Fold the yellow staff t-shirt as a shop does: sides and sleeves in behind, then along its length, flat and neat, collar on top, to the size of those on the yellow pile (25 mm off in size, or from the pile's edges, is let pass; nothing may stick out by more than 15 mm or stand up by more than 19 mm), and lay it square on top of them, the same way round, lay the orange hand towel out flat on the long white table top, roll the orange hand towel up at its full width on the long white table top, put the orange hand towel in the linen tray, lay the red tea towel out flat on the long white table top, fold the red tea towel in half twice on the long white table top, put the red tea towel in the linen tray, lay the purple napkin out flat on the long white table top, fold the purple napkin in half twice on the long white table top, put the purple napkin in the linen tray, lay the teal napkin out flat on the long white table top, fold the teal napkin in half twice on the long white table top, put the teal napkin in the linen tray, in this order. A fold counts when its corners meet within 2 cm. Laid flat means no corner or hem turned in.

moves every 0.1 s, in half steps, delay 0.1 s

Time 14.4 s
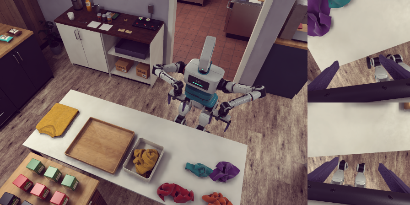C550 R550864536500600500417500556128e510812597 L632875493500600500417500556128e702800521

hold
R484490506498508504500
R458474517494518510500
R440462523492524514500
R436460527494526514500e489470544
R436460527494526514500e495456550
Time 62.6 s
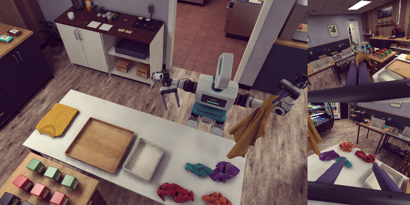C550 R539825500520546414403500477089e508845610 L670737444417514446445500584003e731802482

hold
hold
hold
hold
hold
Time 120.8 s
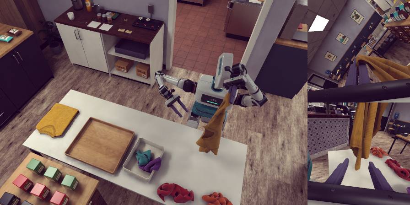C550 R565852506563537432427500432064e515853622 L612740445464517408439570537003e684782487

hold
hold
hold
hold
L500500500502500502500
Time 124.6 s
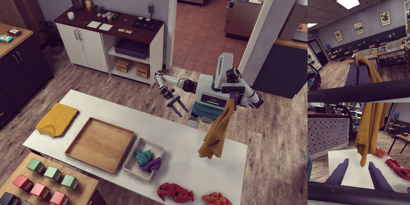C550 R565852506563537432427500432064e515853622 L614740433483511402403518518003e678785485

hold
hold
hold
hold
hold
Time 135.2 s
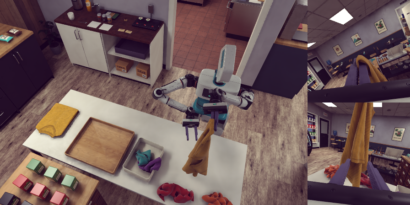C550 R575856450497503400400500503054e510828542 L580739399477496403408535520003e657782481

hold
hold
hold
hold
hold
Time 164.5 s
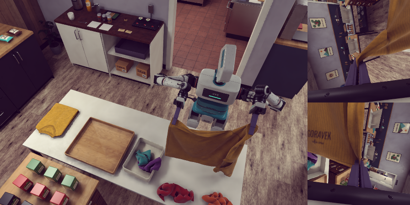C550 R534794443468546417483411457003e513795551 L637759404467546418518589543003e709780475

R487506436494500502500 L487504438494500502500
R483508422492500504500e515506468 L483510422492500504500
R483506424490500504500e515506470 L483508424490500504500
R485502428488500504500e515508466 L485502430490500504500
R485504428490500504500 L485500430490500504500
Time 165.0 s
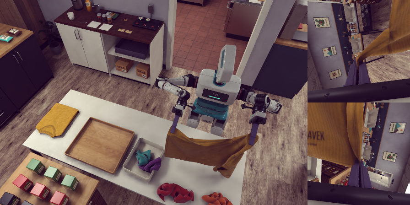C550 R530795424467540414486408463003e517797541 L633761385466540415515592537003e702783471

R483506428490500504500 L485506428490500504500
R483510434490500504500 L487510434490500502500
R491526466496500500500 L491524466496500500500
R502544500504500498500 L500542502504500498500e522514494
R506554518508500498500 L506550518508500498500e536516495
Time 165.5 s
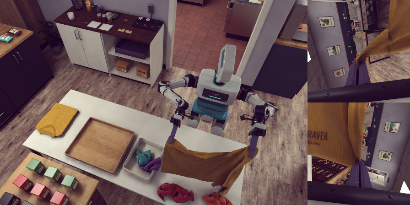C550 R527802411466536413487407466003e520801534 L630767373466536413514593533003e699787468

R506554522508500498500 L510554520510500498500e532518495
R510554528510500496500 L512556528512500496500e534518497
R513552538514500494500 L515552538512500496500e536514501
R517548546514500496500 L519548546514500496500
R519548548514500496500 L521548548514500494500
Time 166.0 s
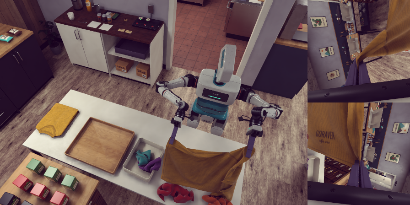C550 R530816421468546417484411457003e516805539 L634781382467545417517589542003e709792467

R517548546514500494500 L519550548514500494500
R515550544514500494500e486502520 L517550546514500494500
R515550544514500496500 L517550546514502496500
R519550546514500496500 L519550546514500496500
R519550546512500494500 L519550544514500494500
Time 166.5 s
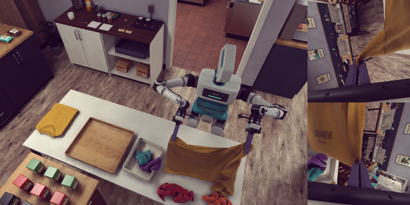C550 R535830433470557423480418447003e512807544 L639795394470556423521583552003e718796469

R519548546512500494500 L517548544514500494500
R517548546514500496500 L517548546514500496500
R519548546514500496500 L519548546514500496500
R519550546514500496500 L519550546514500494500
R519550546514500496500 L517550546516500494500e520506510
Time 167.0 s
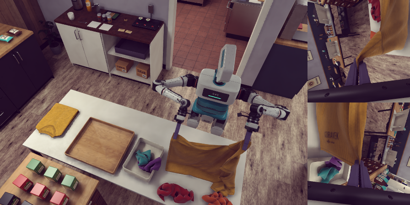C550 R540843446473566430476425438003e509810548 L644808407473566430525575561003e725800470

R517550546514500494500e494504512 L517548546514500496500
R517550546514500494500 L519546548514500496500
R519548546512500496500 L519548548514500494500
R519550546514500496500 L519550546514500494500
R517550546516500494500 L517550546514500494500
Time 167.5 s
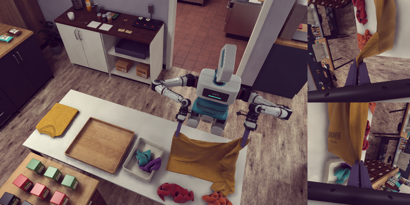C550 R545857458476575439473434430003e507813551 L649821420476575439528566570003e731802472

R517550548516500494500 L519550548516500494500
R517550548516502494500 L519548546518500494500
R517550546516500494500 L519548546518500494500
R519550546516500494500 L519550546516500494500
R519548548516500494500 L519550548516500494500
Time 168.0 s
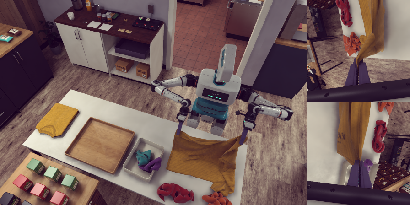C550 R550871471481585450469447421003e506817553 L654835432481585450532553578003e735806474

R517548548516500494500e498506506 L519548548516500494500
R517550546516500494500 L519548548516500494500
R519550546516500494500 L519548548518500494500
R519550548516500494500 L519548548518500494500e514508510
R519550548516500496500 L517548548516500494500e514508510
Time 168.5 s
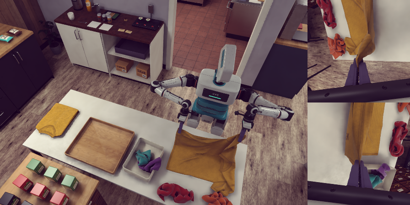C550 R555885484486592463466460414003e505820554 L659848445486592463534539585003e739810476

R519550548516500494500 L517546548516500494500e512512506
R519548546516500494500 L519548546516500494500e512514506
R519548548516500494500 L519548546516500494500e512514506
R519546548516500494500 L519548546516500494500e512514508
R519546546516500494500 L517548548516500494500
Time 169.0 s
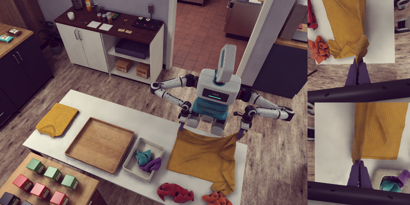C550 R560898497491597477465475410003e505825555 L664861458491597477536525590003e742813478

R519548548516500494500 L517548548518500494500
R517544544514500494500 L519544544516500496500
R510528526 L512528528510500498500
R504508508504500500500
R500500500502500500500
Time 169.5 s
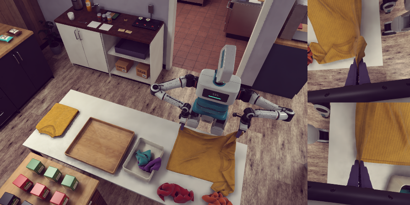C550 R564907506495599486464485408003e505829554 L668870467495599487537514592003e745817480

hold
hold
hold
hold
hold
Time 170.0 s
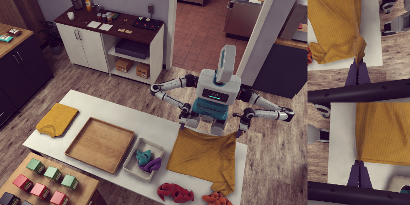C550 R564907506495599487464486408003e505829555 L668870467495599487537514592003e744817480

hold
hold
hold
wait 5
R492466476492500502500e500478500 L496472476492500502500
R483434452484500506500 L489444452484500506500
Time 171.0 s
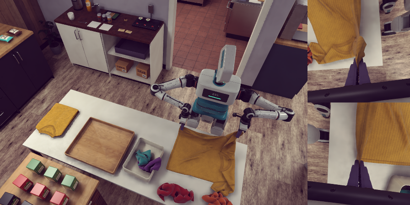C550 R564906506495599486464485408003e505827555 L668870466495599486537515592003e744815480

R481424444482500508500 L485432442482500506500
R483424444482500508500 L485432442482500506500
R483422444482500506500 L483432442482500506500
R483424444482500506500 L483432444480500508500
R483424444482500508500 L485432444480500508500
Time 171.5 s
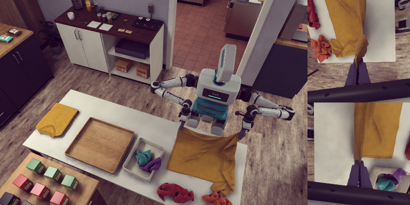C550 R559885490488595469465467412003e506819553 L663851451488595470535532588003e741810478

R483422442480500508500e506466494 L485432442480500506500
R481422442480500506500 L485432442480500506500
R479422444480500506500 L485432444480500508500
R481422446480500508500 L483430444480500508500e488478498
R483422446482500508500 L483430444480500506500
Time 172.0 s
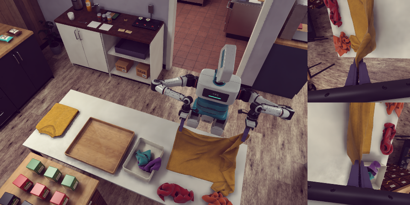C550 R554863475482587453468450419003e507811552 L659833435482587454532549581003e737805476

R481422446482500508500 L483430444480500506500
R481420444480500506500e508474494 L485432444480500508500
R485412444478496506500e508472498 L491426446478498508500
R489404446478494506500e508474498 L497420450478494506500
R489400446478492506500e508478496 L501420454478492506500
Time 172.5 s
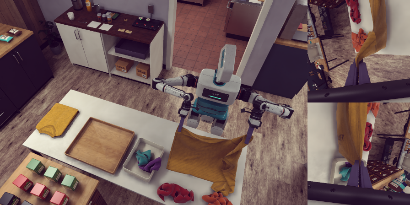C550 R549840459478576439474435429003e510804549 L656813420477576439528565571003e732800474

R489400442476492506500e510478494 L501420456476492506500
R489402442476492506500e512480494 L501420454476492506500
R489400444476492506500e512480492 L503418454478492506500
R491398446476492506500 L501418454478492506500
R491400446478494506500 L501418456476492506500
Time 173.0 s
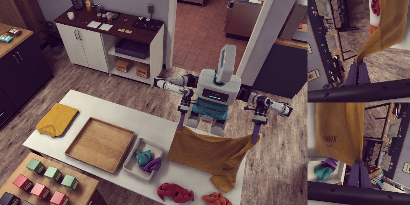C550 R546813444479560423482420442003e513798547 L656791407478561424519579558003e727794474

R491400446478494506500 L501420456476492506500
R489400448476492506500 L501420454476492506500
R489400448476492506500e516482490 L501418456476492506500
R489398448476492506500e520478486 L501416458476492506500
R489396448476492506500e522480482 L501418456476492506500
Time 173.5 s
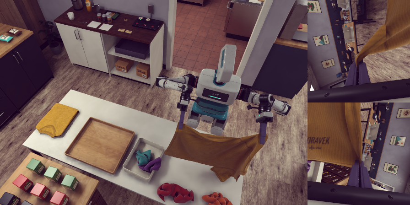C550 R543785429482543411491410458003e519793542 L656769395482542411510591541003e720788473

R491404452478494504500 L501424458478494506500
R493442470486496504500 L502454476486496502500
R498480490492498502500 L502484494
hold
hold
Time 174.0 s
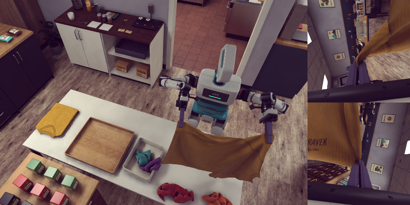C550 R541769421485530406495405470003e522790539 L656756388484531406506595530003e717786473

hold
hold
L500502500
hold
hold
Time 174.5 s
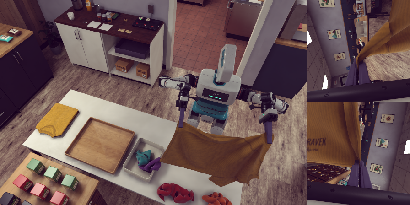C550 R541769421485530406495405470003e522791539 L656757388484531406506595530003e717786473

hold
hold
L500500500498500502500
hold
L500500500500500500500
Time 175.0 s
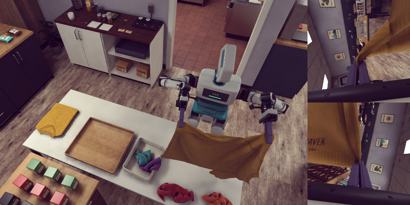C550 R541769421485530406495405470003e522791539 L656757388484530406506595530003e717786473

hold
hold
hold
hold
hold
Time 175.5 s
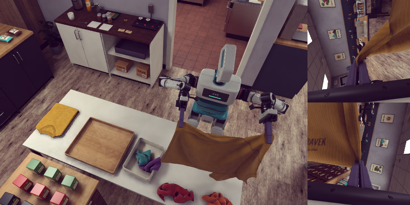C550 R541769421485530406495405470003e522791539 L656757388484531406506595530003e717786473

hold
hold
hold
hold
hold
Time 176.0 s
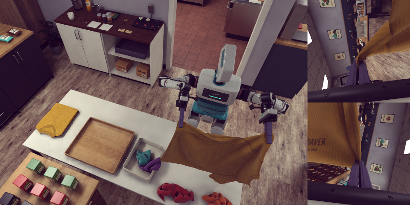C550 R541769421485530406495405470003e522791539 L656757388484530406506595530003e717786473

hold
hold
hold
hold
hold
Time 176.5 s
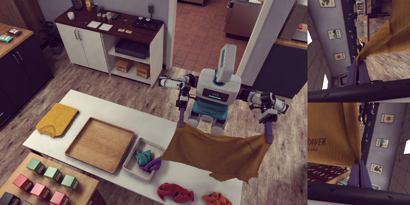C550 R541769421485530406495405470003e522791539 L656757388484530406506595530003e717786473

hold
hold
hold
hold
hold
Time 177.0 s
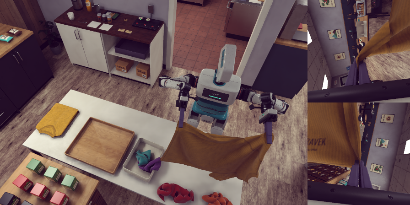C550 R541769421485530406495405470003e522791539 L656757388484531406506595530003e717786473

hold
hold
hold
hold
hold
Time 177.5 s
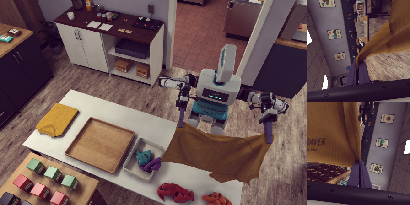C550 R541769421485530406495405470003e522791539 L656757388484530406506595530003e717786473

hold
hold
hold
hold
hold
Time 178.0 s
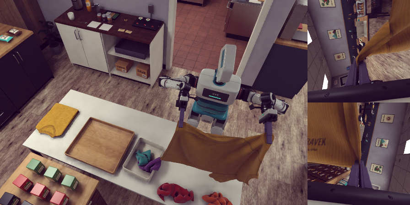C550 R541769421485530406495405470003e522791539 L656757388484531406506595530003e717786473

hold
hold
hold
hold
hold
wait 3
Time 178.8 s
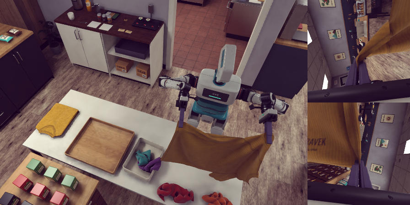C550 R541769421485530406495405470003e522791539 L656757388484530406506595530003e717786473

hold
hold
hold
hold
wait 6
R498490472494502502500 L497488470494502502500
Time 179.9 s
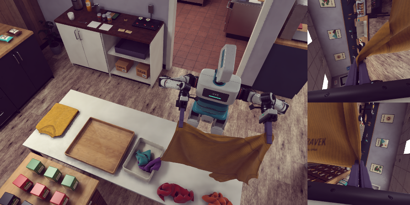C550 R541769421485530406495405470003e522791539 L656757388484530406506595530003e717786473

R495480444486502502500 L495478440486502502500e484502494
R493480430484504502500 L493478426484502502500e480502492
R491478432484504504500 L491476428482504504500
R493474436482504504500 L491476432482504504500
R495480438484504502500 L493482436484502502500
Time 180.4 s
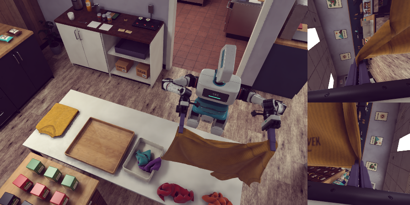C550 R540764405482519404497402481003e530791529 L654752372481519404504598519003e710787470

R493506454494502500500 L491504452494502500500
R494532476502500500500 L494530474502500500500
R492542486506500500500 L494542486506500500500
R494544492510500498500 L496544492510500498500
R502548512512500498500e486502510 L504548512514500498500
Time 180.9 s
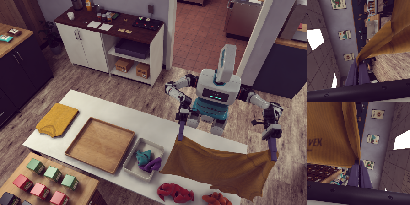C550 R538769396481518404497402482003e534794524 L652757362480518404504598518003e707790468

R509550538514500498500e470502524 L509552538516500498500
R511548554516502496500 L513550552516500496500
R513550554518502496500 L513550552518500496500e540506509
R511554548518500496500 L511554550518500498500e536504509
R511554548518500496500 L511554550518500498500
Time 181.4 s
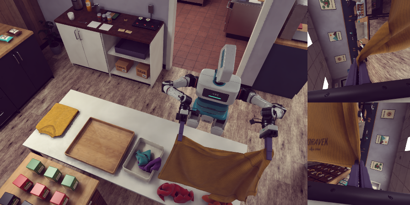C550 R540783407480532407494405469003e525795531 L655771373481532407507595532003e717793469

R511552552518502496500 L511552550518502496500
R513550552518502496500 L513550552518502496500
R513552550518500496500 L513552552518500496500
R511554550518500496500 L513552550518500498500
R511554550518500496500 L513550550518500498500
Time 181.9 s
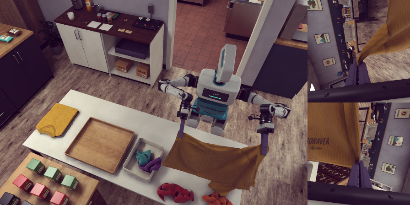C550 R544798421481547414490412454003e519798537 L658785387482547413510588546003e726797472

R513552550518500496500 L513550550520500496500
R513550550518502498500 L513550550520500496500
R511550550518502498500e490498516 L511550550518500496500e520504512
R511552552518502496500 L513552552518500498500
R511550552518500496500 L513552552518500498500
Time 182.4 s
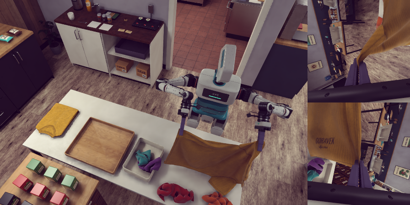C550 R547812435482560422487420441003e515799542 L662799401484561422513579559003e732799474

R511552552518500496500 L511552552518500496500
R511552552518502496500 L511550552518500496500
R513554552518502496500 L511550552518500496500
R513558554518502496500 L511552550518500496500
R511560554518502496500 L511554550518502496500
